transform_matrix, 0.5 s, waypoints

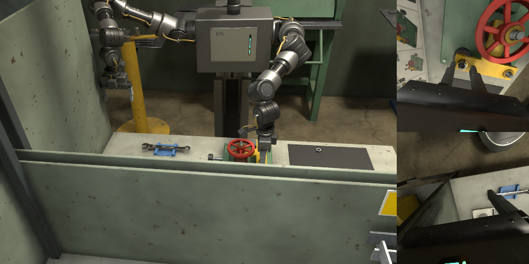R 362 -520 204, 0 0 -100, 0 100 0, 110. L 659 113 121, 0 0 -100, -100 6 0, 33. Camera 1691 -21 1019, -80 -8 -60, -7 100 -4
right matrix: -1.000 0.000 0.000 0.362 0.000 1.000 0.001 -0.520 0.000 0.001 -1.000 0.204; gripper: 0.110
left matrix: -0.059 -0.998 -0.001 0.659 -0.998 0.059 0.002 0.113 -0.002 0.002 -1.000 0.121; gripper: 0.033

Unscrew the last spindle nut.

right matrix: -1.000 0.000 0.000 0.362 0.000 1.000 0.000 -0.520 0.000 0.000 -1.000 0.204
left matrix: -0.058 -0.998 0.000 0.660 -0.998 0.058 0.001 0.113 -0.001 0.001 -1.000 0.114
